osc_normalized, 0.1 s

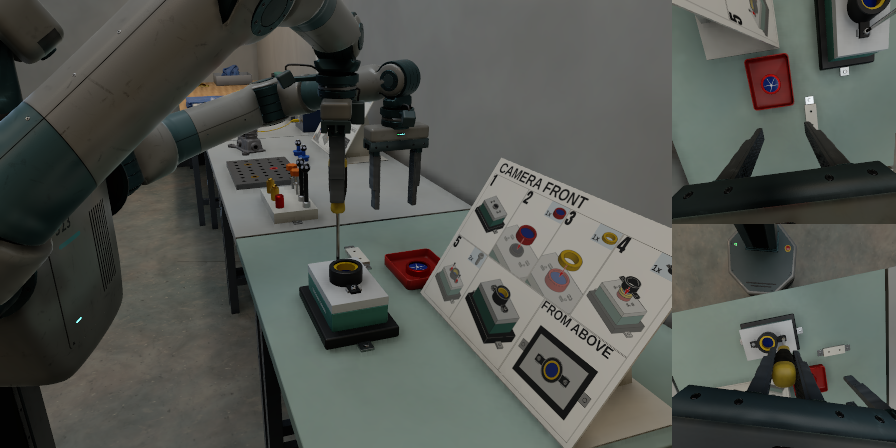R 485 201 224, 0 1 -100, 8 100 1, 29. L 616 397 136, 0 0 -100, -97 -26 0, 75. Base. Camera 449 -659 511, 3 93 -37, 100 -4 -1

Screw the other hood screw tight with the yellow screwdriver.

[0.000, 0.000, 0.000, 0.002, 0.001, -0.303, 0.69, 0.000, 0.000, 0.000, 0.000, 0.000, 0.000, -0.17, 0.000, 0.000, 0.000]
